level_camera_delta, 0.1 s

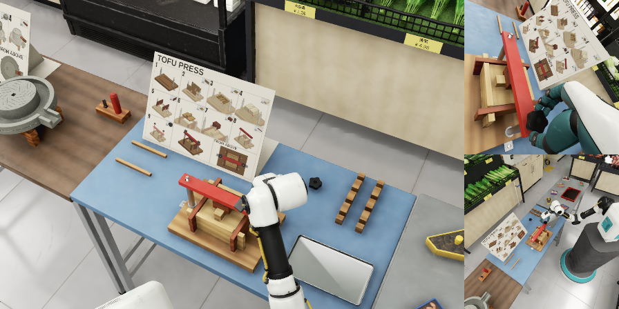R 35 1053 715, 0 100 0, -31 0 95, 32, tips 14 21 124, 24 69 125, 7 68 125, -10 43 56, -22 42 51. Base. Camera 1228, -3 76 65, 100 4 0

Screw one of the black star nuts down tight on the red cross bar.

R501504494500500500485t501507498i500497499m500498499r500500500l500500500 B500500500
